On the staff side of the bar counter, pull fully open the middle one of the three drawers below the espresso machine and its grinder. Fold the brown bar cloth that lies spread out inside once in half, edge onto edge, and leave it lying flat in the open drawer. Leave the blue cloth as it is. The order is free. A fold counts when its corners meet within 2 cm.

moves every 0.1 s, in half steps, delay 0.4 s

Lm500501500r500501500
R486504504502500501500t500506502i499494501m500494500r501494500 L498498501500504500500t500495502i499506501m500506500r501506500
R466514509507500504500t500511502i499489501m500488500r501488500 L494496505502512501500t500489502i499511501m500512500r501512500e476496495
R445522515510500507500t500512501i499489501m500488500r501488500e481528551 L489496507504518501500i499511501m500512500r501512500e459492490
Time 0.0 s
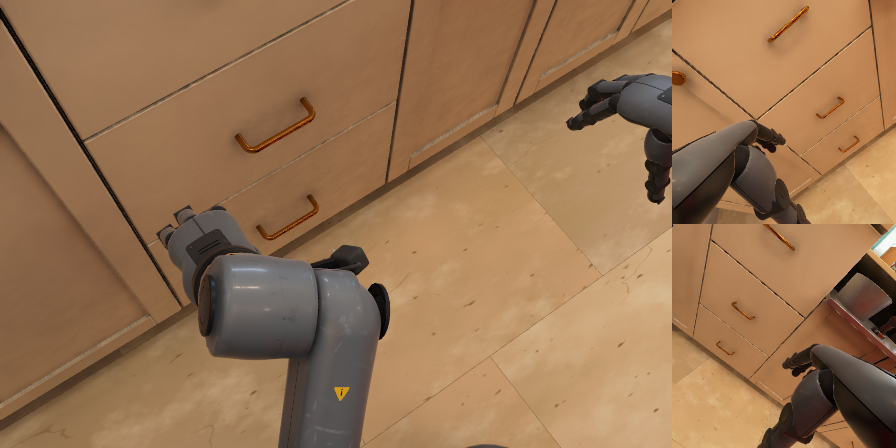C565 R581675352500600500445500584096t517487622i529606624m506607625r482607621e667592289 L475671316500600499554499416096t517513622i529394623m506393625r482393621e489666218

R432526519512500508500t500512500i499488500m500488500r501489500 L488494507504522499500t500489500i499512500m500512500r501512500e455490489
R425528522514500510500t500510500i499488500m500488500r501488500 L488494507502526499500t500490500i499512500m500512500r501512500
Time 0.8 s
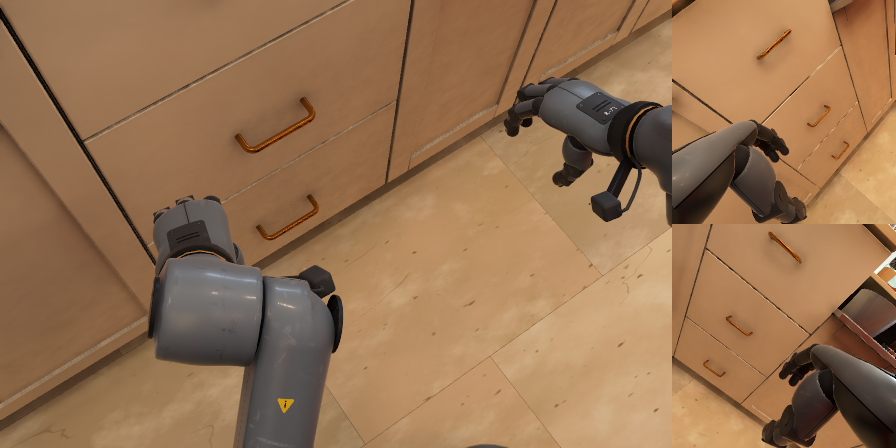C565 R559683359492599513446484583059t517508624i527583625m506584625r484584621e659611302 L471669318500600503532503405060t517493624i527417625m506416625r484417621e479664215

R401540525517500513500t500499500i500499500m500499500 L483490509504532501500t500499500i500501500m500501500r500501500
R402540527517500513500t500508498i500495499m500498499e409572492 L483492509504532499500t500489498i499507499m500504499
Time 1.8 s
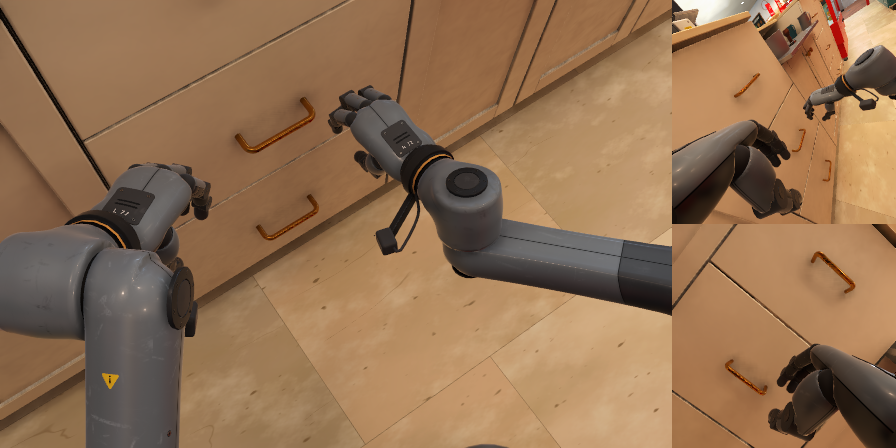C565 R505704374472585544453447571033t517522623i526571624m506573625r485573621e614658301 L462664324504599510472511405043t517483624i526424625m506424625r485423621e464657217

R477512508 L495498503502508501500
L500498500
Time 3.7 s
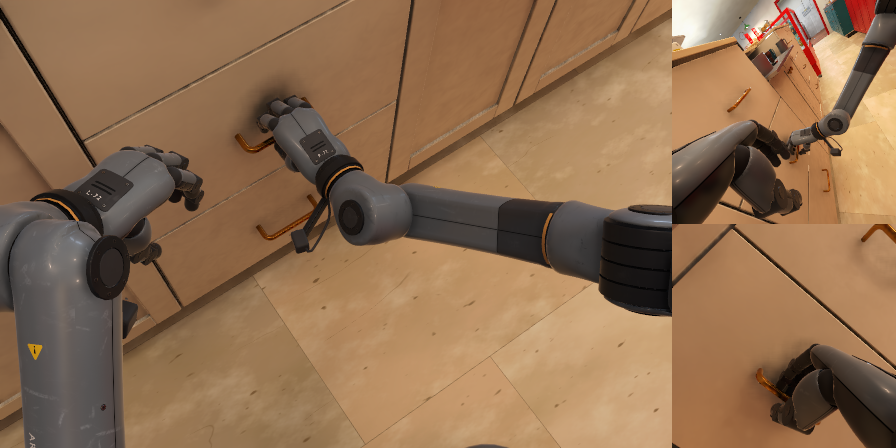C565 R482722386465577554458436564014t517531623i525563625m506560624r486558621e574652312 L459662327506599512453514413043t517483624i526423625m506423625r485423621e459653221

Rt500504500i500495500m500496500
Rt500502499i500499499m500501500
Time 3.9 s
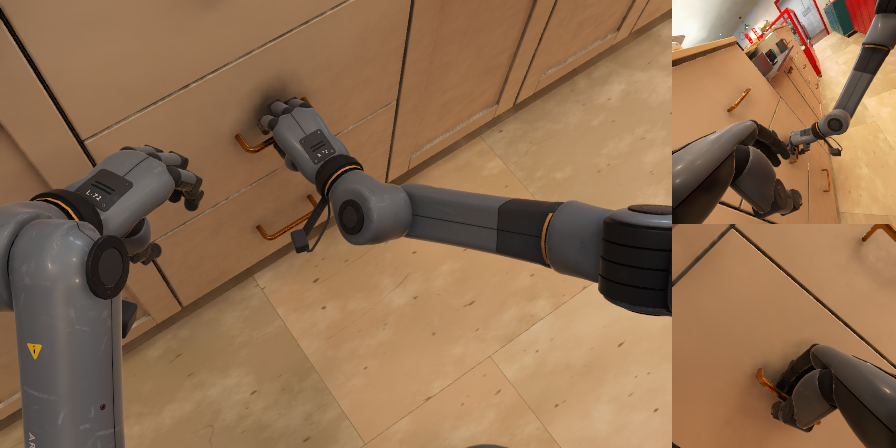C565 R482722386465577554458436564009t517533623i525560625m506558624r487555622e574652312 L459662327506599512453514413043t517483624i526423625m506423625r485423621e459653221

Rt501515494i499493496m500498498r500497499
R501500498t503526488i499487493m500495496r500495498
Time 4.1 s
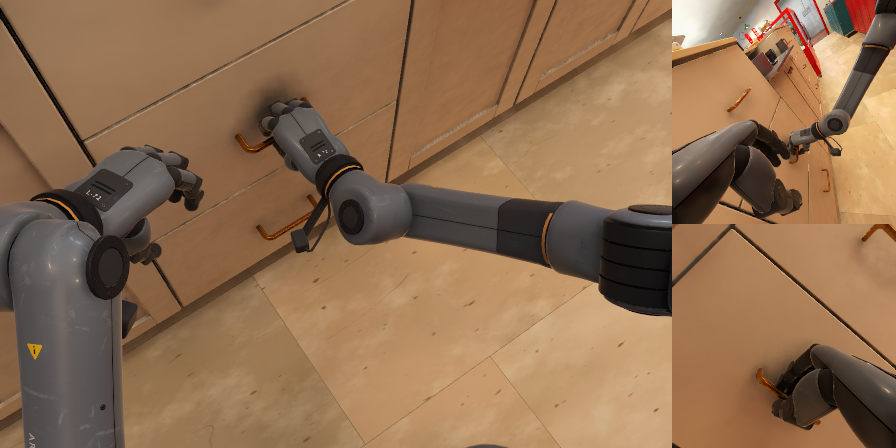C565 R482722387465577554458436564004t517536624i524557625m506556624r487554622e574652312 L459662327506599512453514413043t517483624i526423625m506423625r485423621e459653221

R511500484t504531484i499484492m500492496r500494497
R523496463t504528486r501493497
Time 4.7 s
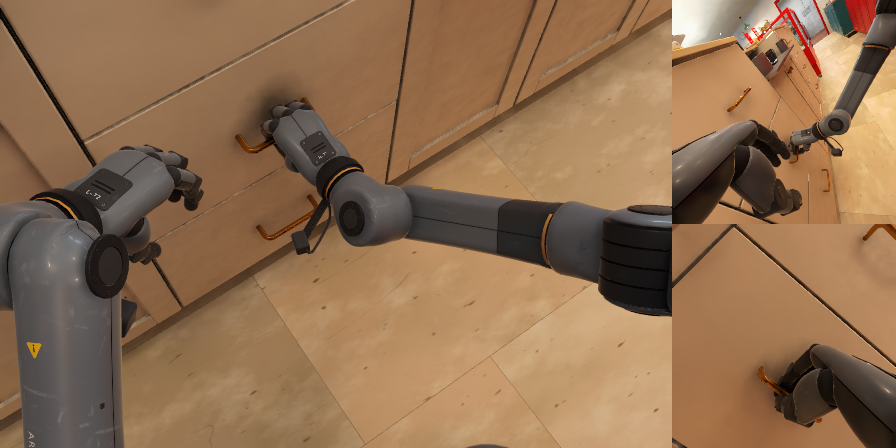C565 R482723385465577553457436564000t517543621i524552623m506551622r487554621e575653311 L458663327506599512453514413043t517483624i526423625m506423625r485423621e459653221

R564492402
R564492404t505525487m500494497
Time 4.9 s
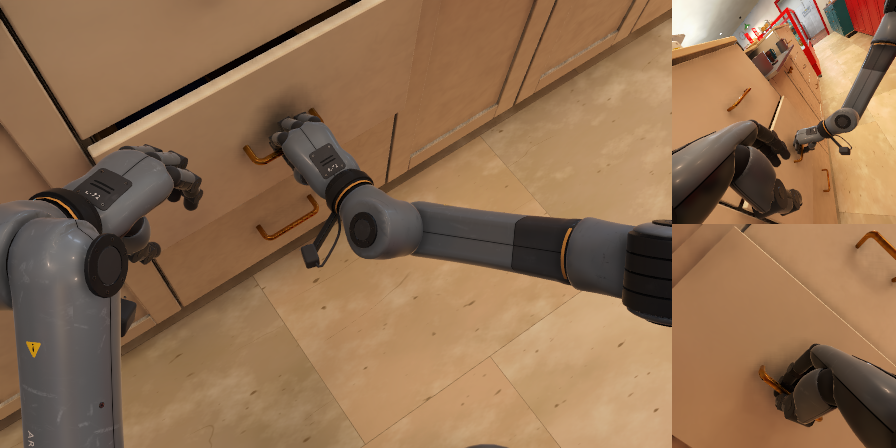C565 R486723380465577553457436564000t517543621i524552623m506551622r487553621e583657308 L459663327506599512453514413043t517483624i526423625m506423625r485423621e459653221

R564494404
R564494404
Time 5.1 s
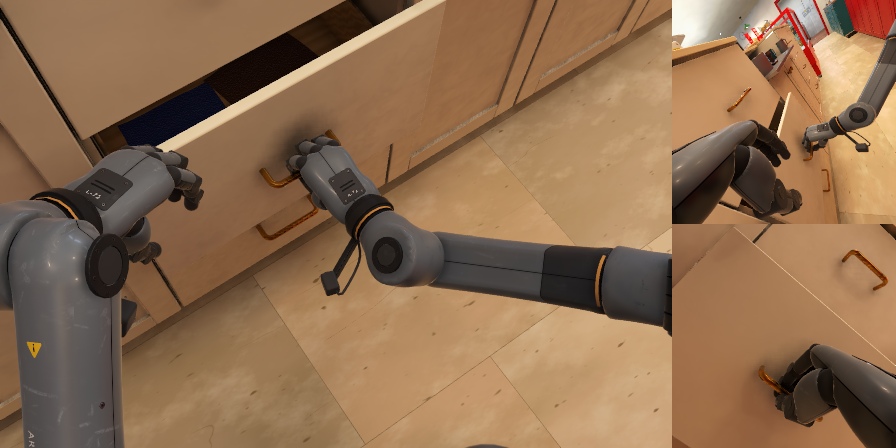C565 R492723370465577553458436564000t517543621i524552623m506550622r487553621e594660303 L459663327506599512453514413043t517483624i526423625m506423625r485423621e459653221

R564494404
R564494402
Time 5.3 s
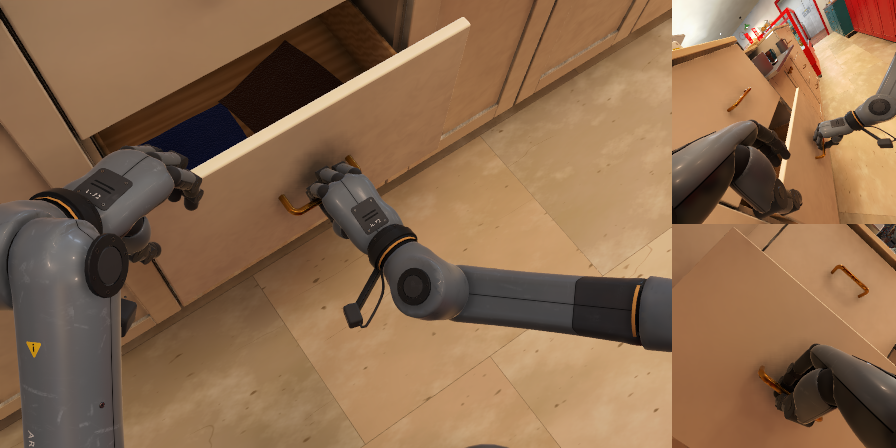C565 R499723360464577553458436564000t516543621i524552623m506550622r487552621e603663297 L459663327506599512453514413043t517483624i526423625m506423625r485423621e459653221

R564494402
R564494404
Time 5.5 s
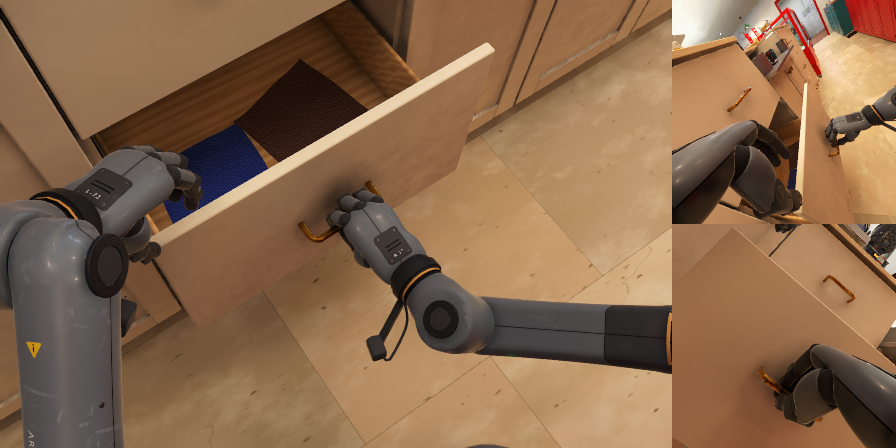C565 R506723350464577553458436564000t517543621i524551623m506550622r487552621e611663291 L459663327506599512453514413043t517483624i526423625m506423625r485423621e459653221

R556494416
R545496432
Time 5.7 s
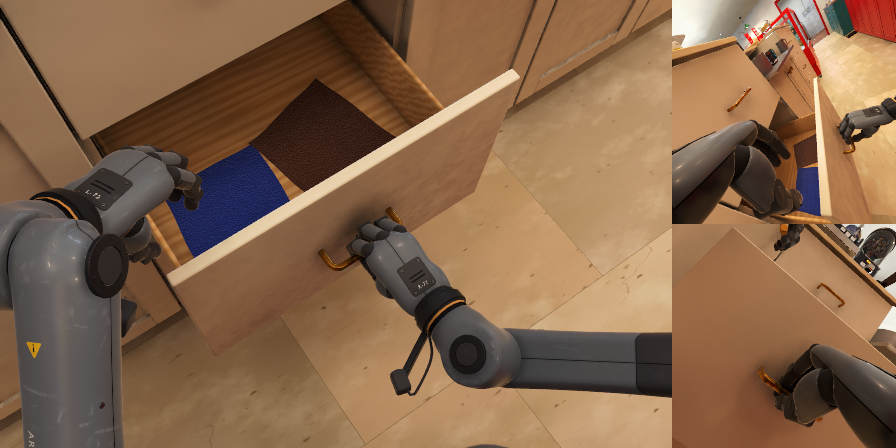C565 R512722339464577553458436564000t517543621i524551623m506550622r487552621e619662286 L459663327506599512453514413043t517483624i526423625m506423625r485423621e459653221

R533496451
R522496469
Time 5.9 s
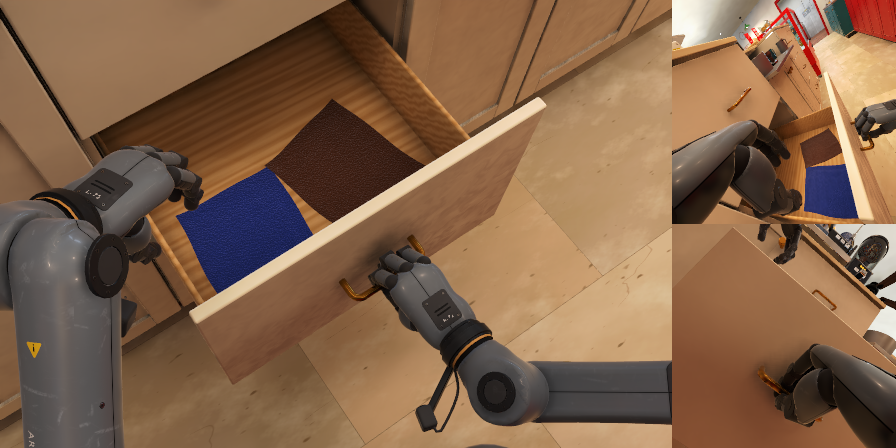C565 R519722329464577553458436564000t517543621i524551623m506550622r487552621e625661281 L459663327506599512453514413043t517483624i526423625m506423625r485423621e459653221

R514496481
R510496486500502500500
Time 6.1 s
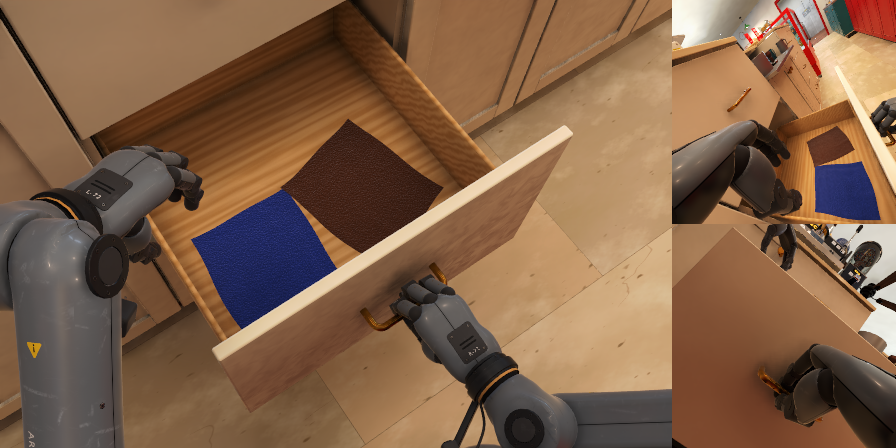C565 R525722320464577553458436564000t517543621i524551623m506550622r487552621e631659277 L459662327506599512453514413043t517483624i526423625m506423625r485423621e459653221

R507494490r500494497
hold
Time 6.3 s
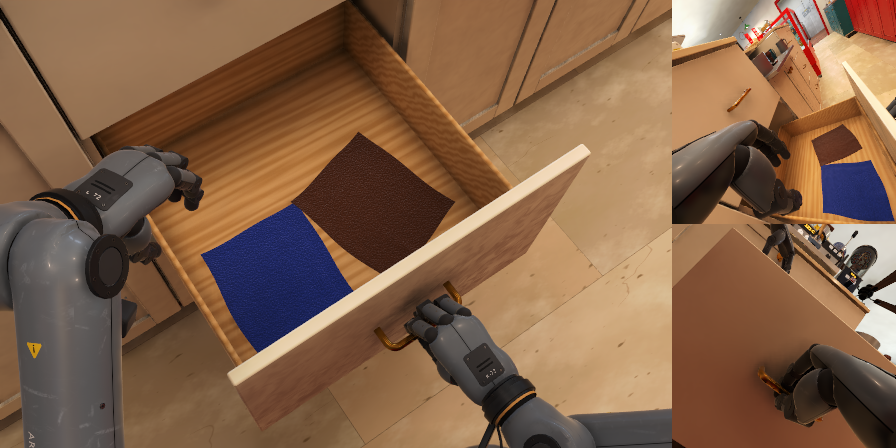C565 R529722314464576554458435564000t517543621i524551623m506550622r487552621e633657275 L459662327506599512453514413043t517483624i526423625m506423625r485423621e459653221

hold
R506494495t503517493i499490496m500497499r500496498
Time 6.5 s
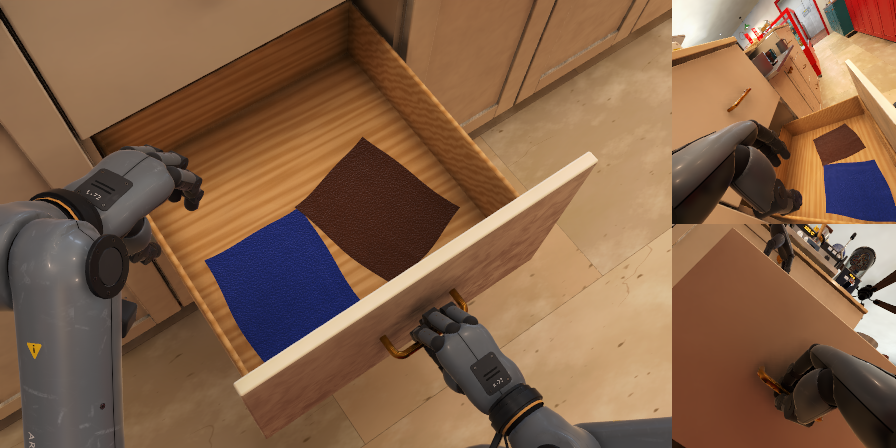C565 R530722312464576554458435564000t517543621i524551623m506550622r487552621e634657274 L459662327506599512453514413043t517483624i526423625m506423625r485423621e459653221

R506492493t501504499i500497499m500499500r500499500
R507492492t500499500i500501500m500501500r500501500
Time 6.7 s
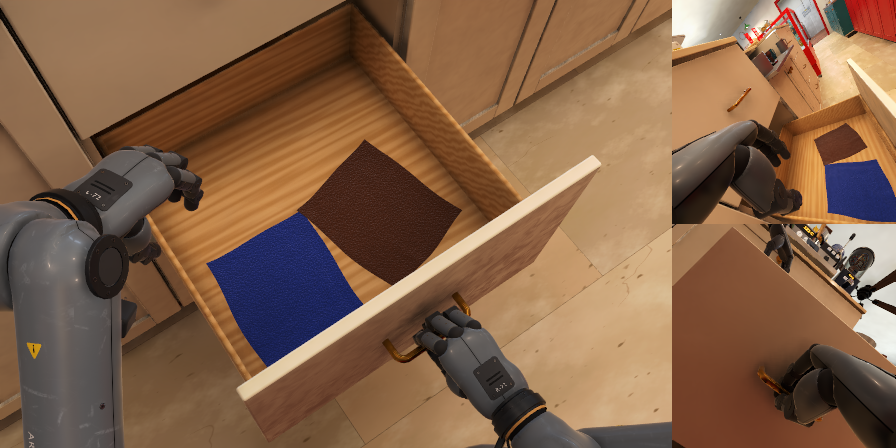C565 R531722311464576554458435564000t517543621i524551623m506550622r487552621e635657273 L459662327506599512453514413043t517483624i526423625m506423625r485423621e459653221

R507490492t500499499m500501499
R507490490t500499499i500501499m500502499r500501499
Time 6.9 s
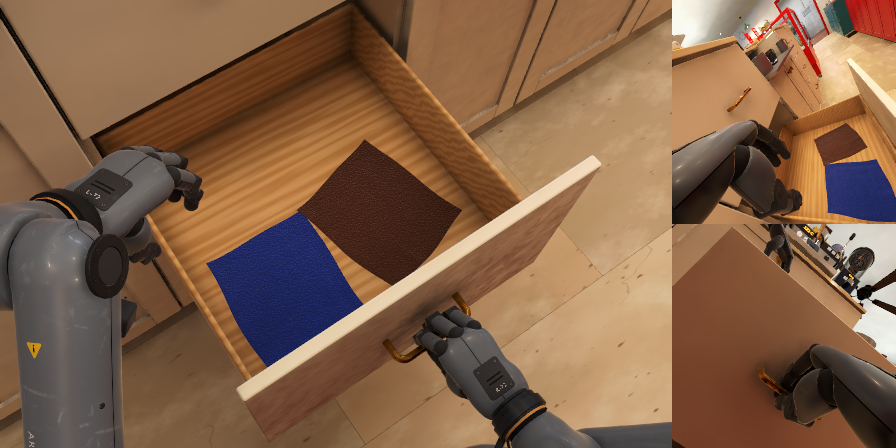C565 R531722311464576554458435564000t517543621i524551623m506550622r487552621e635657273 L459663327506599512453514413043t517483624i526423625m506423625r485423621e459653221

R506492487t500500499i500501499m500501498r500501499
R506492487t500496500i501506500m500507500r500503498
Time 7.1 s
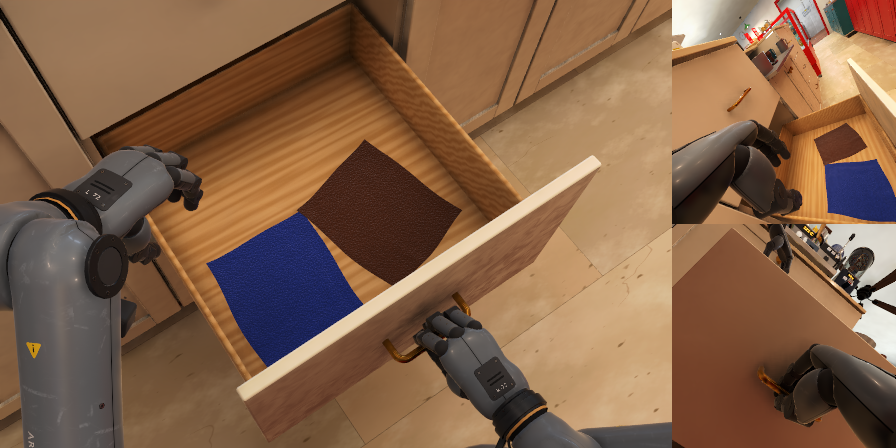C565 R531722311464576554458435564000t517541622i524553624m506550623r487553622e635656273 L459663327506599512453514413043t517483624i526423625m506423625r485423621e459653221

R508492486t501494500i501508500m500508499r500504498
R508492486t501493500i501508500m500508499r499507499
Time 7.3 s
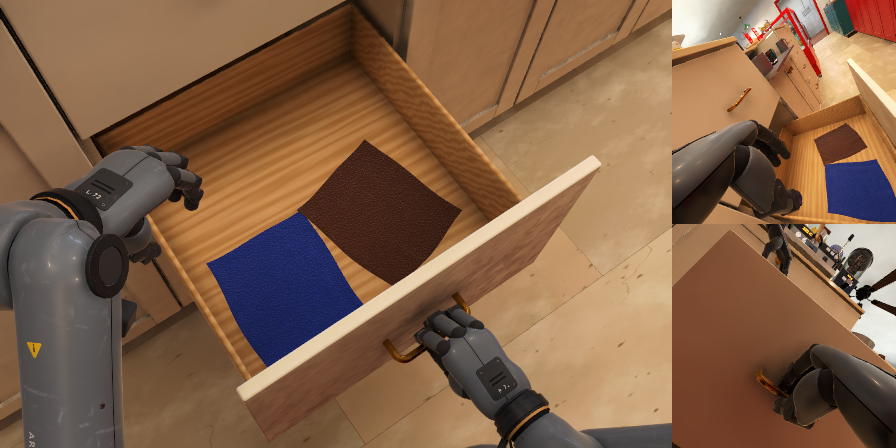C565 R531721311464576554459435564000t516537623i524555624m506554624r487556622e635656273 L459662327506599512453514413043t517483624i526423625m506423625r485423621e459653221

R507488490t500496501m500505500r499507500
R508482488i500501501m500501501r500504501
